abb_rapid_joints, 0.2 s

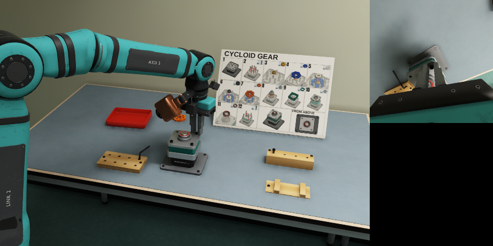R joints 40 9 101 0 71 163, 573 -428 112, 0 0 -100, -39 -92 0, 13. Camera -499 -557 749, 86 14 -49, 15 -99 -1
MoveAbsJ [39.9,8.6,100.9,-0.1,70.5,163.0], vmax, fine, tool0;
g_MoveTo 12.7;

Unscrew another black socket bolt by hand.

MoveAbsJ [39.9,8.5,100.9,-0.1,70.7,163.1], vmax, fine, tool0;
g_MoveTo 0.0;
